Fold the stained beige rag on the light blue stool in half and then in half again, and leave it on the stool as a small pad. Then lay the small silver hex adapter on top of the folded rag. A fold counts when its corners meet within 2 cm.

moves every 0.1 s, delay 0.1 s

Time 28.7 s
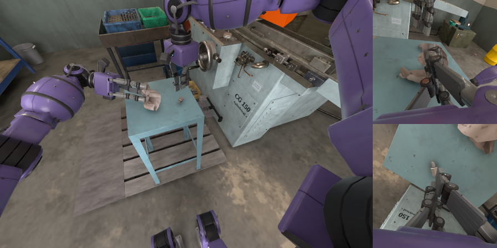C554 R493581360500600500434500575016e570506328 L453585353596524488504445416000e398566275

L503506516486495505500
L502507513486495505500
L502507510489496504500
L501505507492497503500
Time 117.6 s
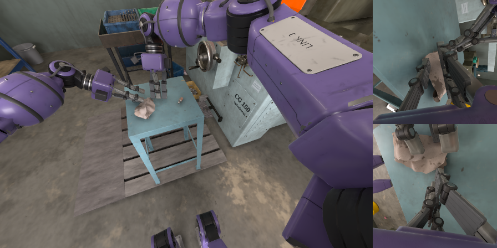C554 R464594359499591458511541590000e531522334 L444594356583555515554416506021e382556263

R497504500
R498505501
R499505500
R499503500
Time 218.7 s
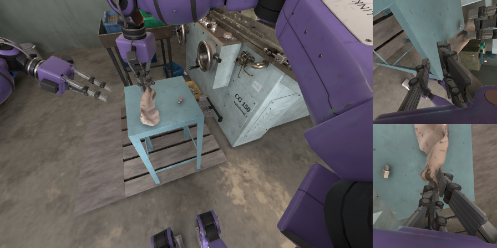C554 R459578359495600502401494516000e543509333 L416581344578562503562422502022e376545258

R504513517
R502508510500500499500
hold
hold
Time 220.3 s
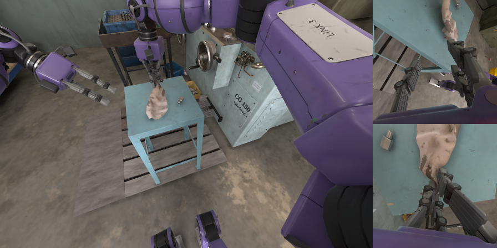C554 R464585375499600493400500505000e535517334 L421579339567574501567440456060e373542254

R504504512498497499500 L506498493513513506500
R502503507 L506497494513513506500
L506497494512512506500
L507497494512513506500
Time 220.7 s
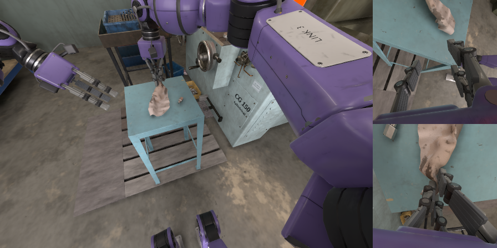C554 R465587378500600490400501503000e532519334 L424578336560580504561458433060e372541251

L507498494512513506500
L507498495512512506500
L507498495512512506500
L508499495511514506500
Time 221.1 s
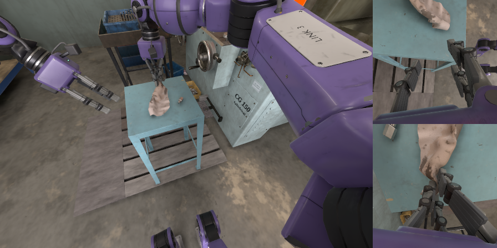C554 R465587378500600491400501503000e532519334 L427577333553584509550477416060e370540249

L509499495509515506500
L510499495508515507500
L510499495507516507500
L511499496507516507500
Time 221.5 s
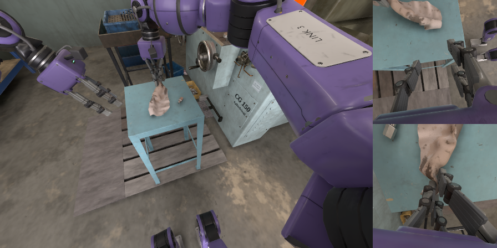C554 R465587378500600491400501503000e532519334 L431576331546588508530493405060e371539250

L511500497507516507500e503495507
L511500497507516507500
L511500497507516507500
L512501497506516507500
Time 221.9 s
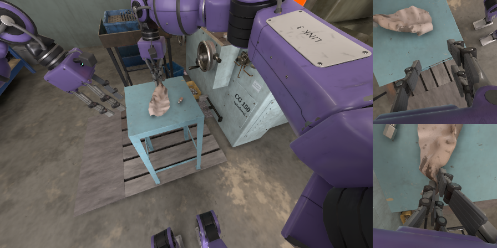C554 R465587378500600491400501503000e532519334 L436576330538592508506506400060e372538253

L511501497506516507500
L511500498507516507500
L511500497507516507500
L511500498507515507500
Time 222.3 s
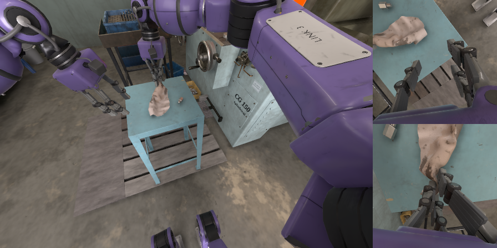C554 R465587378500600491400501503000e532519334 L441577329530595509480515403060e374538257

L511501499507515507500
L511501500507516507500
L511502500506516507500
L511502501504517506500
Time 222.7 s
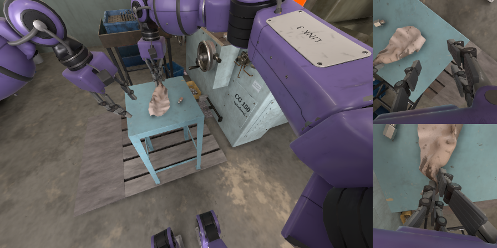C554 R465587378500600491400501503000e532519334 L446577329522597513456522413060e376538261

L510501502502518505500
L509502502501518505500
L510503502501518505500
L510502503501518506500
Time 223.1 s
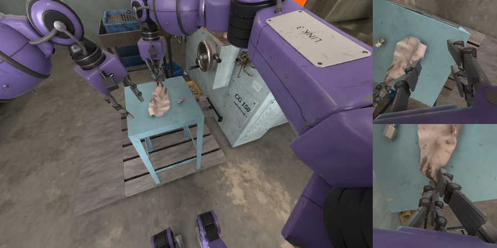C554 R465587378500600491400501503000e532519334 L450578329517598510432519429060e380538266

L510502504501518506500
L510503504500518505500
L509503505501518505500
L509503505501518505500
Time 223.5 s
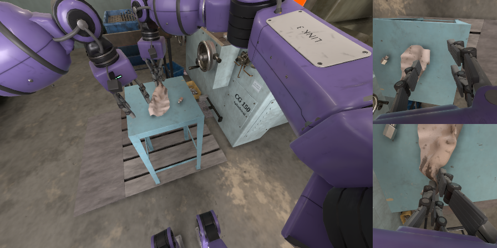C554 R465587378500600491400501503000e532519334 L454580331511599507414513451060e386538273

L510502505501518505500
L509503504501517505500
L509503504501517505500
L509502505501518505500
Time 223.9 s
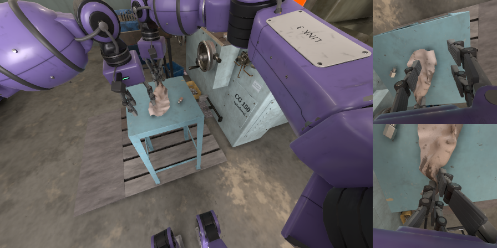C554 R465587378500600491400501503000e532519334 L458581333506600506403507476060e391537278

L510503505501518505500
L508502504501514505500
L505501502500510503500
L503501501500505501500
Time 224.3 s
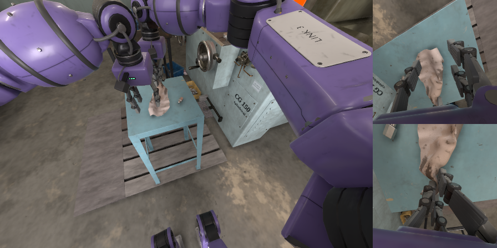C554 R465587378500600491400501503000e532519334 L461581335500600506400500498060e395537282

hold
hold
L500500500500500500500
R500500500499500500500 L500500502500500500490
R501500501494499500500 L504501512499499500500
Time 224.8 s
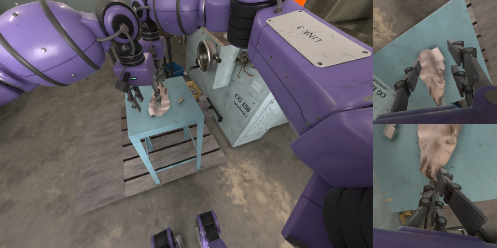C554 R465587378500600490400501503000e532519334 L462582335500600506400500499060e395537283

R502500502490498500500 L509503522498498500500
R502502503491499500500 L510506523497498500500
R502503502493499500500 L507509518498498500500
R502502500 L505511511499499500500
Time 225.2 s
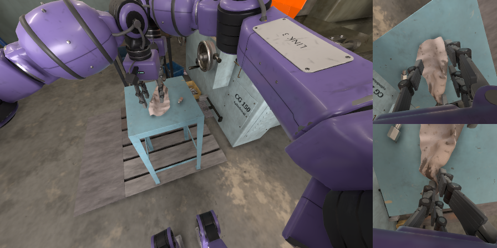C554 R466588379500597476400500500000e525523333 L466585345500600501400500496050e403537288

R503502500499500499500 L504512507499500500500
R504503501 L505511504
R503503501 L506510502
R503503501500500500500 L506508501500500500500
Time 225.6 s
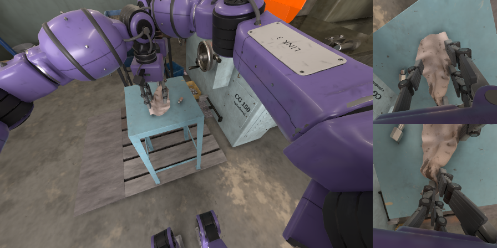C554 R467589379501597476400501500000e524524333 L468589346500600500400500496050e406540290

R503503500 L506507500
R504503501 L506507500
R504503501 L506508500
L505508500
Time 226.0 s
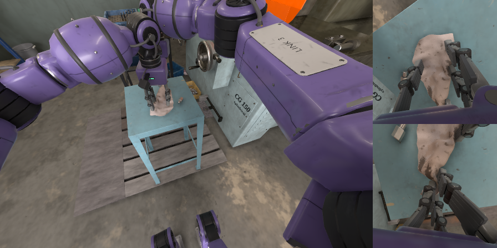C554 R468590380501597476400501500000e526524334 L470592346500600500400500496050e408541291

L505508500
L504507500
L503507500
L501505500
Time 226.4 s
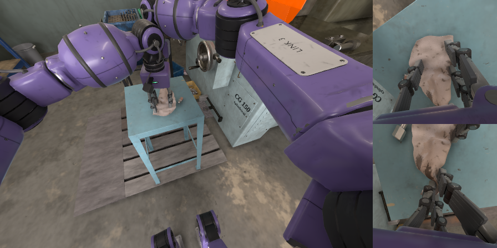C554 R469590380501597476400501500000e526524334 L472595346500600500400500496050e409543291

hold
hold
R500500500499500500540
R500500500499500500540
R500500500500500500540
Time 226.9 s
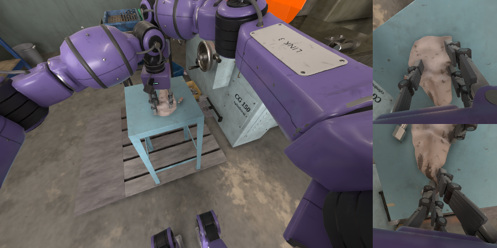C554 R469590380501597475400501500000e525525333 L472596346500600500400500497050e409543291

R500500500500500500540
R500500500500500500540
R500500500500500500537
hold
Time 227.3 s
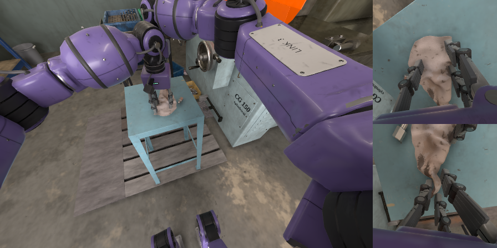C554 R468590380501597475400501500030e526524334 L472596346500600500400500497050e409543291

hold
hold
hold
R500488505 L500491500500500500490
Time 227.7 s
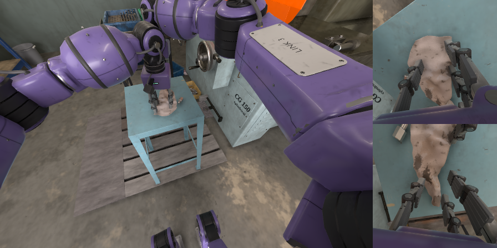C554 R469590380501597475400501500042e526524334 L472596346500600500400500497050e409543291

R503477509501500501500 L500482500500500500490
R513474513503501504500 L500478500500499500487
R527479516505501508500 L501481499500498500500
R539485519508502512500e565486505 L501488499500492500500
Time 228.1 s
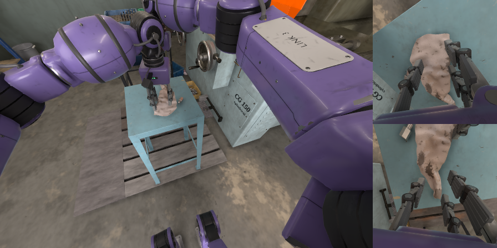C554 R473581384497598478400497501042e534519335 L472589346500600500400500495045e409539292

R545489519509502513500 L501493499500487500500
R539490516508502512500 L501495498500484500500
R528492512505501509500 L500495498500482500500
R515496506502501505500 L499496498500481500500
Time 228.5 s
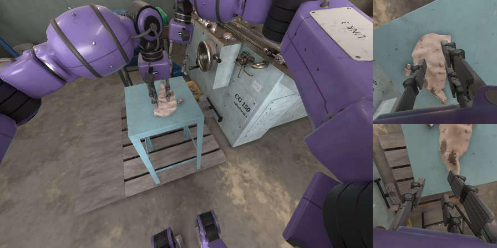C554 R490576392478597491402478502042e559517333 L472585346500600500404500472037e409538292

L500497499500481500500
L501497499500482500500
R499500500 L501497498500482500500e498491500
L500498498500481500500e497485500
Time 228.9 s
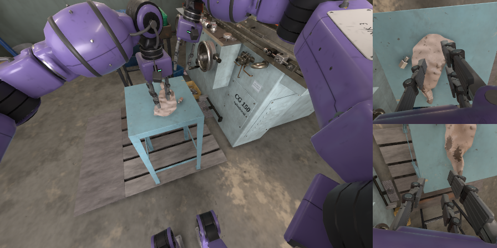C554 R492576393477597492403477503042e561517333 L473584345500600500414500449037e409537292

R500500500 L500499499500481500500
L500499500500482499500
L500500500500482499500
L500500499500482500500
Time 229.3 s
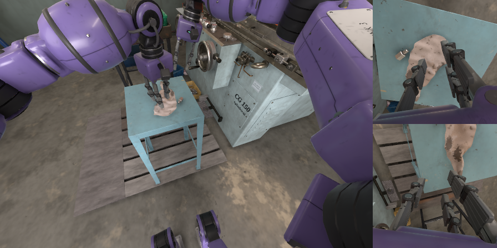C554 R492576393477597492403477503042e560517333 L473583345500600500432500427037e408535292

L501501499500482500500
L501501500500482500500
L501500500500481500500
L501500500500481500500
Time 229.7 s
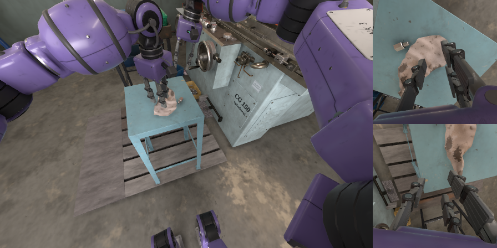C554 R492576393477597492403477503042e561517333 L473583344500600500455500411037e408535292

L501501499500482500500
L500501499500482500500
L500501500500482500500
L501500500500482500500
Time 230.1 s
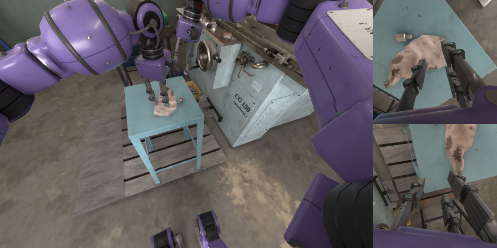C554 R492576393477597492403477503042e561517333 L473584344500600500482500402037e408536292

L501500500500482500500
L501501500500482500500
L501501500500482500500
L501500500500485500500
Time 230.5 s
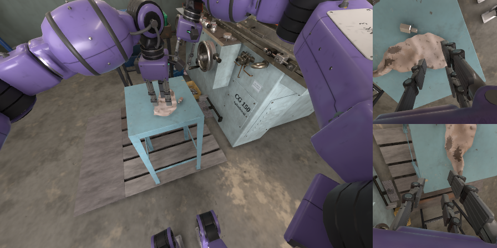C554 R492576393477597492403477503042e561517333 L474584344500600500510500400037e409536292

L500500500500489500500
hold
hold
L500500500500500500500
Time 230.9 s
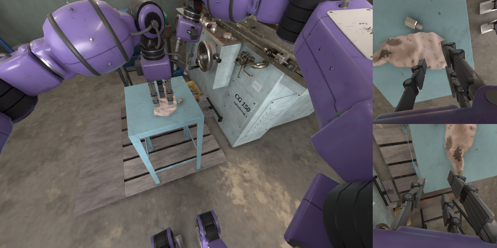C554 R492576393477597492403477503042e561517333 L474584344500600500523500403037e409536292

hold
L501502500500499500500
L503510501500495500500
L504519502500491500500
L504520503500491500500
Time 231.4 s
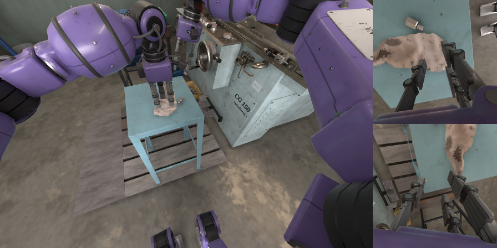C554 R492576393477597492403477503042e560517333 L475588345500600500530500405037e410539292

L503516502500492500500
L502511501500495500500
L502509501
L501509501
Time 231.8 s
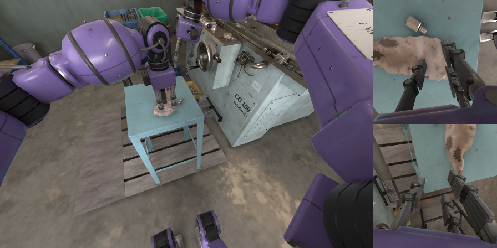C554 R492576393477597492403477503042e561517333 L476594345500600500538500407037e411542293

L500508500
L500505500
hold
hold
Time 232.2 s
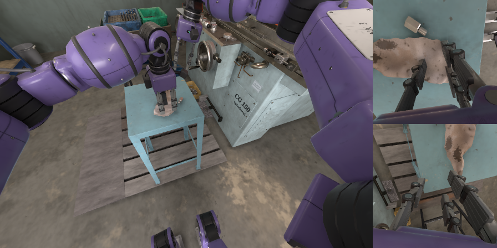C554 R492576393477597492403477503042e561517333 L476596346500600500538500407037e411543292

hold
L500502500500500500490
L500502500500500500490
L500502500500500499490
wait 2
L500502499499500500490
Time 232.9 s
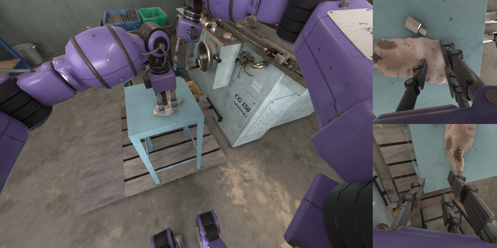C554 R492576393477597492403477503042e561517333 L476596346500600501538500407027e411543292

L500503499499500500490
L500503500500500500490
hold
hold
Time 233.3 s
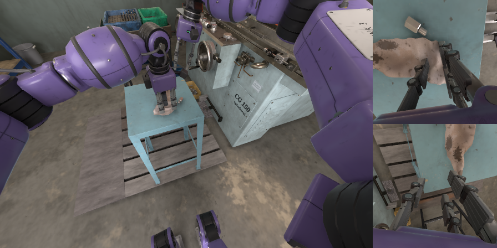C554 R492576393477597492403477503042e561517333 L476596346500600501538501407017e411543292

L500503500499500500491
L500503500499500500492
L500502499500500500495
hold
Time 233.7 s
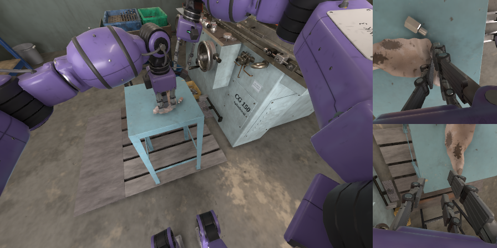C554 R492576393477597492403477503042e560517333 L476596345500600500538500407006e411543292

hold
hold
hold
hold
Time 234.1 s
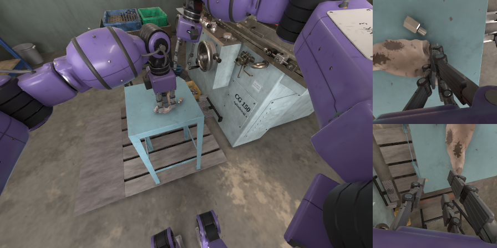C554 R492576393477597492403477503042e561517333 L476597345500600500538500407000e411543292

hold
L500497501
L499494502
L499492502
L498491501
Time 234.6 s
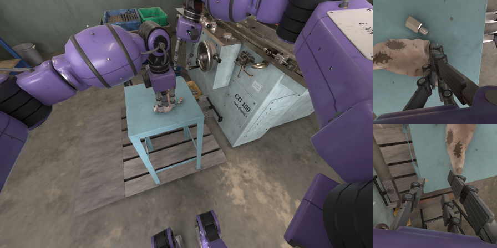C554 R492576393477597492403477503042e561517333 L476595346500600500538500407000e411542292

L497489502
L495487503500500499500
L493483504500500498500
L492479505501500497500
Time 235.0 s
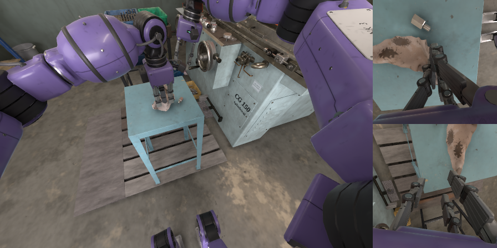C554 R492576393477597492403477503042e561517333 L473589347501600500538500407000e410539292

L491477506
L490476507501501498500
L489476509503502498500
L488474510506502499500
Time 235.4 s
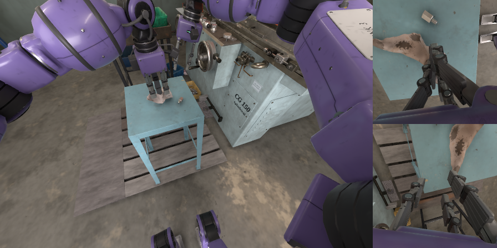C554 R492576393477597492403477503042e560517333 L469578350505600503536501407000e407534291

L486473511507502500500
L485473512508503500500
L485472514508504499500
L485472514508503499500
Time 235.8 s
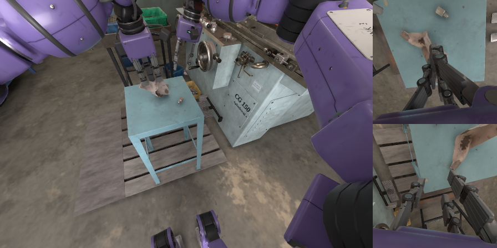C554 R492576393477597492403477503042e561517333 L463566355506599514532512406000e403528288

L485473514508503500500
L486474513508503500500
L487476513507502499500
L488478513506500498500
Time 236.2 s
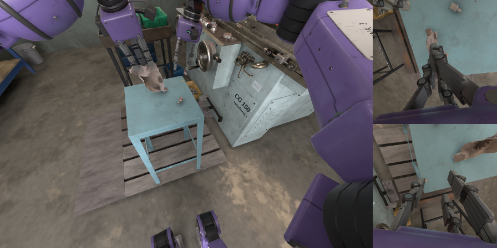C554 R492576393477597492403477503042e561517333 L456554362508596526529523407000e399524286

L489478514506500498500
L489479514506500499500
L488479513506500499500
L488479513506500499500
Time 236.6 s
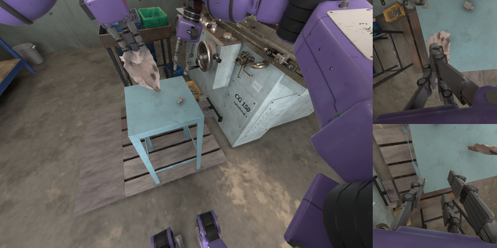C554 R492576393477597492403477503042e560517333 L452545367510594533529529409000e398520285

L490480513506500499500
L491483511505499499500
L495490506503499499500
L498497502
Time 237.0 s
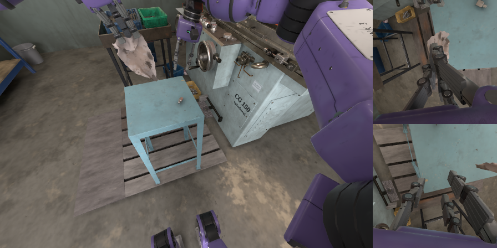C554 R492576393477597492403477503042e561517333 L448538372512591540531535411000e398518284

hold
hold
hold
hold
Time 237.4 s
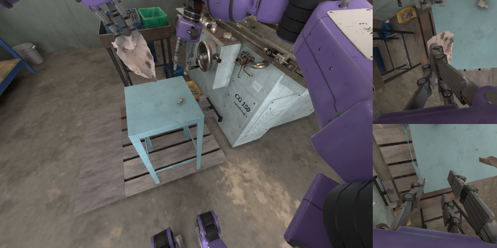C554 R492576393477597492403477503042e561517333 L448538372512591540531535411000e398518284

hold
hold
hold
hold
